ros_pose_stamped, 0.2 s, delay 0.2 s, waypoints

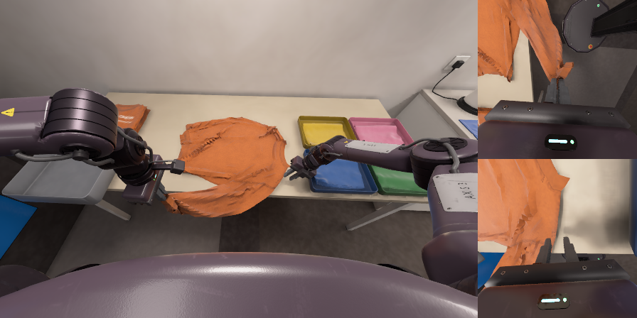R 531 -244 61, 3 45 -89, -30 -85 -43, 24. L 314 213 345, 0 0 -100, -100 6 0, 3. Base. Head 0 55. Camera 125 -1 792, 57 0 -82, 0 -100 0
right_pose: {position: {x: 0.5314, y: -0.2443, z: 0.0611}, orientation: {x: -0.961, y: 0.153, z: 0.022, w: 0.230}}
right_gripper: {position: 0.0240}
left_pose: {position: {x: 0.3138, y: 0.2133, z: 0.3451}, orientation: {x: 0.686, y: -0.728, z: -0.001, w: 0.000}}
left_gripper: {position: 0.0032}
base: {forward: 0.0000, left: 0.0000, turn_left: 0.000}
head: {pan: 0.000, tilt: 0.961}

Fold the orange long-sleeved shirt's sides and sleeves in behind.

right_pose: {position: {x: 0.5215, y: -0.2243, z: 0.1111}, orientation: {x: -0.975, y: 0.156, z: 0.017, w: 0.157}}
left_pose: {position: {x: 0.3147, y: 0.2139, z: 0.3444}, orientation: {x: 0.687, y: -0.727, z: -0.001, w: 0.000}}
left_gripper: {position: 0.0000}
base: {forward: 0.0002, left: 0.0003, turn_left: 0.000}
